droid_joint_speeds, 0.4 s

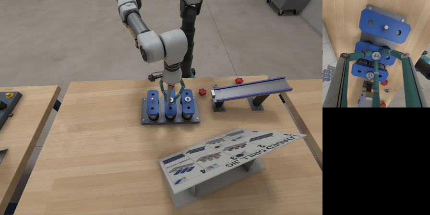R joints 81 43 -81 52 -97 88 36, 674 -357 109, 0 0 -100, -89 46 0, 27, tips 0 -20 200, 19 9 200, -17 9 199. Torso joints 427. Base. Camera 1067 -494 679, -53 12 -84, 26 96 -3

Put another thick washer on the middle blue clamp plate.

[0.11, 0.07, 0.02, 0.32, 0.02, 0.16, 0.24, 0.76, 0.000, -0.027, -0.001, 0.018, 0.012, 0.001, -0.019, 0.010, 0.001, 0.000, 0.000, 0.000, 0.000]
